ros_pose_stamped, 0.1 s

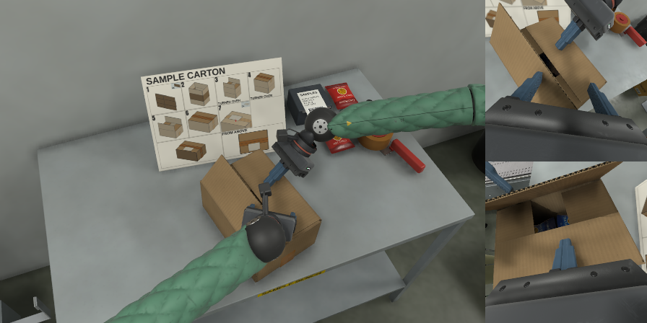R 758 47 150, -10 70 -70, 99 14 0, 0. L 640 100 203, 58 -42 -70, -59 -81 0, 88. Base. Camera 184 385 1110, 55 -25 -80, -39 -92 2
right_pose: {position: {x: 0.7582, y: 0.0473, z: 0.1498}, orientation: {x: -0.605, y: -0.697, z: -0.254, w: 0.290}}
right_gripper: {position: 0.0000}
left_pose: {position: {x: 0.6397, y: 0.1001, z: 0.2035}, orientation: {x: 0.877, y: -0.286, z: 0.367, w: 0.118}}
left_gripper: {position: 0.0884}
base: {forward: 0.0000, left: 0.0000, turn_left: 0.000}

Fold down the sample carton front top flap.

right_pose: {position: {x: 0.7575, y: 0.0476, z: 0.1442}, orientation: {x: -0.606, y: -0.697, z: -0.251, w: 0.289}}
right_gripper: {position: 0.0013}
left_pose: {position: {x: 0.6386, y: 0.0923, z: 0.1892}, orientation: {x: 0.878, y: -0.286, z: 0.364, w: 0.123}}
left_gripper: {position: 0.0880}
